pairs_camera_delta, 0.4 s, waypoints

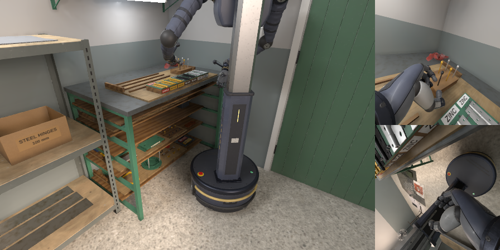R 238 -319 1519, -14 39 -91, -33 85 41, 45, tips 15 17 124, 21 77 125, 4 77 125, -12 78 122, -27 80 109. L -61 -482 1652, 61 29 74, 54 53 -65, 14, tips 17 -26 107, 17 -67 108, 7 -44 74, -10 -40 66, -21 -39 60. Base. Camera 1314, 1 -89 -46

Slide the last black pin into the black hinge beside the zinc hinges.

R: position x=+0 y=+0 z=+1 rotation rx=-0.1 ry=+0.0 rz=+0.0 grip=+1 thumb thumb_x=+0 thumb_y=-1 thumb_z=+0 index index_x=+0 index_y=+1 index_z=+0 middle middle_x=+0 middle_y=+0 middle_z=+0 ring ring_x=+0 ring_y=+0 ring_z=+0 little little_x=+0 little_y=+0 little_z=+0 | L: position x=-22 y=-9 z=+37 rotation rx=+12.5 ry=-0.9 rz=-28.6 grip=+1 thumb thumb_x=+0 thumb_y=+0 thumb_z=+0 index index_x=+0 index_y=+0 index_z=+0 middle middle_x=+0 middle_y=+0 middle_z=-1 ring ring_x=+0 ring_y=+0 ring_z=-1 little little_x=+0 little_y=+0 little_z=+0 | base forward=+0 left=+0 turn_left=+0.0
